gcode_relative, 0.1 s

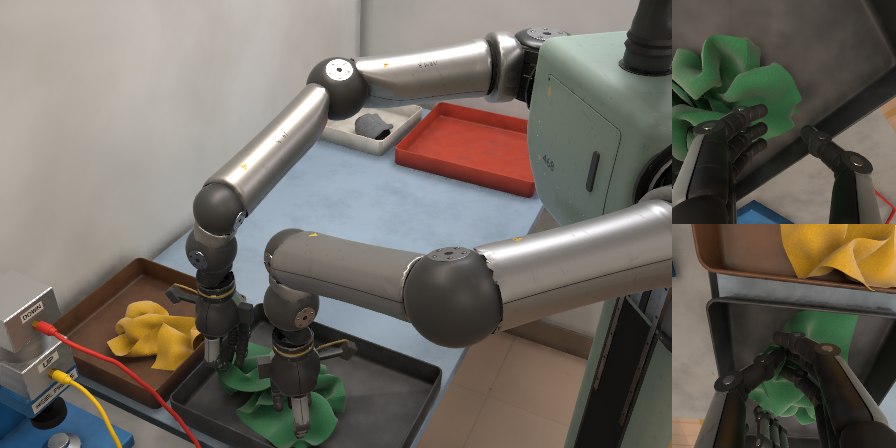R 651 -87 80, 0 0 -100, -51 -86 0, 0, tips 0 -8 143, 23 -3 144, 0 10 148, -23 0 145. L 553 45 70, 0 -2 -100, -2 100 -2, 38, tips 0 29 145, 23 -27 147, 0 -27 147, -23 -27 147. Base. Camera 652 777 933, -18 -81 -56, -98 22 0

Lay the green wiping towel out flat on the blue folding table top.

T1 G91 G1 X0.0 Y0.0 Z0.0 A0.0 B0.0 C0.0 S0.0
T2 G91 G1 X0.5 Y-0.4 Z-2.3 A0.0 B0.0 C0.5 S37.9
